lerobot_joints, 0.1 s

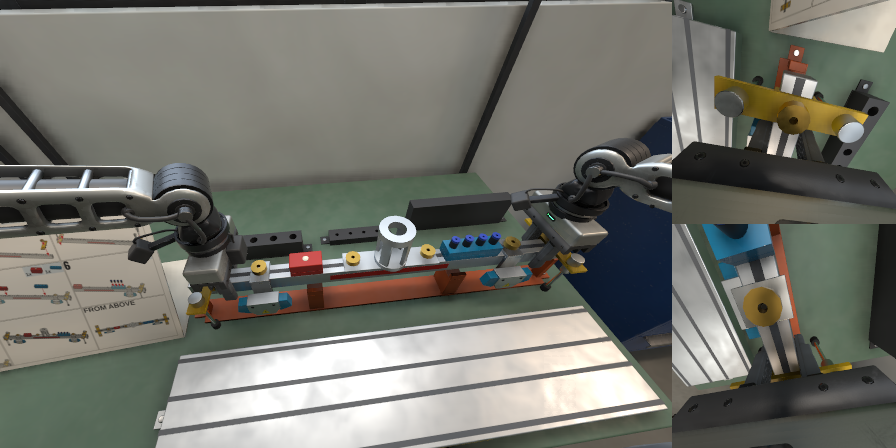R joints 58 80 -69 101 -98 80 -69, 389 -432 94, 0 0 -100, 100 -1 0, 30. L joints 91 41 -108 113 -96 74 -18, 391 147 93, 0 0 -100, 100 -1 0, 30. Torso joints 452. Base. Head -7 46. Camera 124 -10 506, 69 -8 -72, -12 -99 0
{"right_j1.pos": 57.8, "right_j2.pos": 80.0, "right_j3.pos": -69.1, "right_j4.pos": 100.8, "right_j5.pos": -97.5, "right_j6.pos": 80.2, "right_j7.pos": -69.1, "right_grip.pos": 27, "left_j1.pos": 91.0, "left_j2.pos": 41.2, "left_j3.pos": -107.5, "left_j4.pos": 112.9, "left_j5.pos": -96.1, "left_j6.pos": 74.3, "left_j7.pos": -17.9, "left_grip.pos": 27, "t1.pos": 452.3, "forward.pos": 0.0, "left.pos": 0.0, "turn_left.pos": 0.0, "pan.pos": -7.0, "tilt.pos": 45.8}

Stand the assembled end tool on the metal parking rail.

{"right_j1.pos": 57.9, "right_j2.pos": 80.8, "right_j3.pos": -68.8, "right_j4.pos": 101.9, "right_j5.pos": -97.3, "right_j6.pos": 80.2, "right_j7.pos": -68.8, "right_grip.pos": 0, "left_j1.pos": 91.3, "left_j2.pos": 41.5, "left_j3.pos": -107.4, "left_j4.pos": 113.7, "left_j5.pos": -95.9, "left_j6.pos": 74.7, "left_j7.pos": -17.4, "left_grip.pos": 18, "t1.pos": 453.0, "forward.pos": -28.1, "left.pos": 0.0, "turn_left.pos": 0.0, "pan.pos": -6.9, "tilt.pos": 45.8}
